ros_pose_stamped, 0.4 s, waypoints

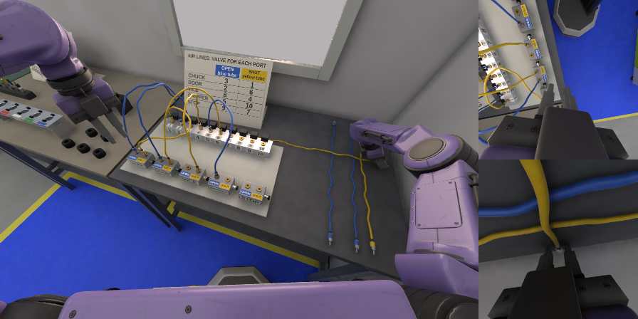R 541 -620 878, -23 -67 -71, 95 -33 0, 24. L 450 299 1165, -6 -7 -100, -71 70 0, 19. Base. Camera 123 -2 1486, 60 -2 -80, -3 -100 0
right_pose: {position: {x: 0.5406, y: -0.6195, z: 0.8784}, orientation: {x: 0.752, y: 0.536, z: -0.312, w: 0.222}}
right_gripper: {position: 0.0244}
left_pose: {position: {x: 0.4504, y: 0.2987, z: 1.1655}, orientation: {x: 0.387, y: -0.921, z: 0.020, w: 0.042}}
left_gripper: {position: 0.0195}
base: {forward: 0.0000, left: 0.0000, turn_left: 0.000}

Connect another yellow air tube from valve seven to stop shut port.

right_pose: {position: {x: 0.5406, y: -0.6191, z: 0.8813}, orientation: {x: 0.753, y: 0.536, z: -0.311, w: 0.222}}
right_gripper: {position: 0.0004}
left_pose: {position: {x: 0.4509, y: 0.2984, z: 1.1653}, orientation: {x: 0.387, y: -0.921, z: 0.019, w: 0.043}}
